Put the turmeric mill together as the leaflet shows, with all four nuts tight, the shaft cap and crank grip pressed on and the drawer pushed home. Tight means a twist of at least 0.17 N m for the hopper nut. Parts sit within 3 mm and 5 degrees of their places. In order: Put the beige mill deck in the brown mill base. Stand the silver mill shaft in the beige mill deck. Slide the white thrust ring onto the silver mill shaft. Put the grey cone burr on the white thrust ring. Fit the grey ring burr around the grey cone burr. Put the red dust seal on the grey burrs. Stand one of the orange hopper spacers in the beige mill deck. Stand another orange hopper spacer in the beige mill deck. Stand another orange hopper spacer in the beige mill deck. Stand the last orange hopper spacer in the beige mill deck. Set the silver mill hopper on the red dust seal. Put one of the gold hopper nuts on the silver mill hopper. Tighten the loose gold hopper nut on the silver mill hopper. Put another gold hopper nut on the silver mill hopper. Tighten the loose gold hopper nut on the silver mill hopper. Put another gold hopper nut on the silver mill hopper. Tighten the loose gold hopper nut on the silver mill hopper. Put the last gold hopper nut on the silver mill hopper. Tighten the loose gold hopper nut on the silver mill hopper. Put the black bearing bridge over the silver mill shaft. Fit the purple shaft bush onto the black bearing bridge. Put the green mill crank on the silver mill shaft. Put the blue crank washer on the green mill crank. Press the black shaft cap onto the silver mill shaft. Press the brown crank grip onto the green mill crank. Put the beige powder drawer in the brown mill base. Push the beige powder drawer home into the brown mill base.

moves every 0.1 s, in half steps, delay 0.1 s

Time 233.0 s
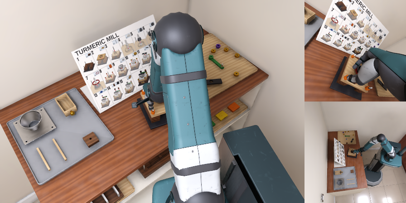C551 R491718425500600500476500597015t515526625i515568626m506544574e510586361

R399484481500476500500t500495500
R392496484500476500500t500493500i500508500
R390500485498478501500t500494500
R390500485500478500500t500493500i500507500
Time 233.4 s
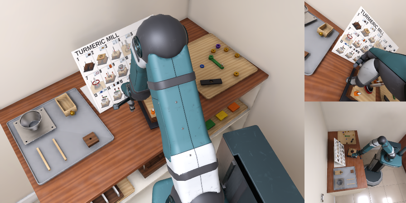C551 R470716422500600500460500592026t515519625i515576626m506544574e501586358

R392500484501478502500t500493500i500506500
R392500484501478502500t500493500i500506500
R390500485500480500500t500493500i500506500
R390502485500480500500t500493500i500507500
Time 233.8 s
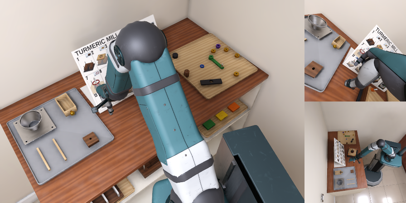C551 R447716419500600500446500584037t515511625i515583626m506544574e491589357

R393502486501482502500t500493500i500507500
R394504488501484502500t500492500i500508500
R392506493501484502500
R391508496500484500500t500493500i500507500
